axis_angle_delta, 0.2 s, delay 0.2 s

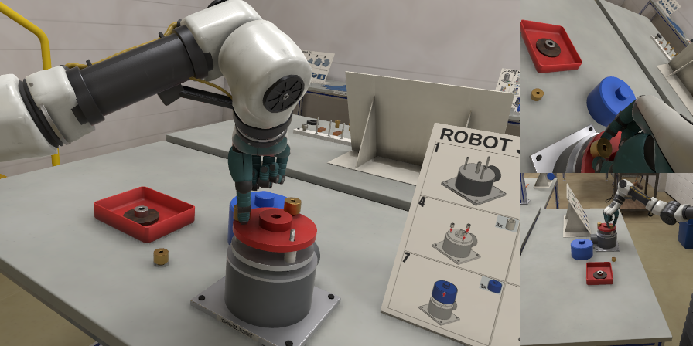R 496 -587 150, 0 0 -100, 81 59 0, 9, tips 14 30 124, 15 63 125, 7 44 66, -10 41 58, -21 40 53. Base. Camera 80 -902 387, 77 54 -33, 60 -80 8

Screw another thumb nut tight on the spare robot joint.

position: -0.1 0.0 0.1; rotation: 0.00 0.01 -1.00 29.4; gripper: 0.0; thumb: 0.2 1.3 -0.4; index: 0.2 -1.4 -0.4; middle: 0.0 0.1 -0.3; ring: -0.1 0.1 -0.2; little: 0.0 0.1 -0.2
